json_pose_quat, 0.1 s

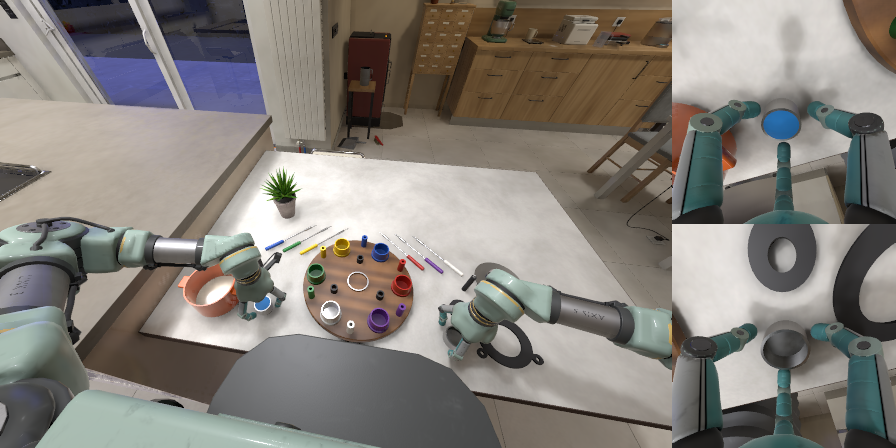R 352 -264 24, 0 0 -100, -78 -63 0, 70, tips 0 -43 147, 37 21 147, -37 22 147. L 358 260 34, 0 0 -100, 11 -99 0, 62, tips 0 39 146, 33 -19 146, -34 -20 147. Base. Camera 104 12 667, 68 11 -73, 16 -99 0
{"right": {"position": [0.352, -0.264, 0.024], "rotation": [0.001, -0.902, 0.433, 0.000], "gripper": 0.070, "thumb": [0.000, -0.043, 0.147], "index": [0.037, 0.021, 0.147], "middle": [-0.037, 0.022, 0.147]}, "left": {"position": [0.358, 0.260, 0.034], "rotation": [0.000, -0.999, -0.054, -0.001], "gripper": 0.062, "thumb": [0.000, 0.039, 0.146], "index": [0.033, -0.019, 0.146], "middle": [-0.034, -0.020, 0.147]}, "base": [0.000, 0.000, 0.000]}

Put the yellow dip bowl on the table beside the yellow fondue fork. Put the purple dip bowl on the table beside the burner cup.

{"right": {"position": [0.352, -0.262, 0.038], "gripper": 0.069}, "left": {"position": [0.360, 0.259, 0.052], "gripper": 0.063, "thumb": [0.000, 0.040, 0.146], "index": [0.034, -0.020, 0.146], "middle": [-0.035, -0.020, 0.147]}}
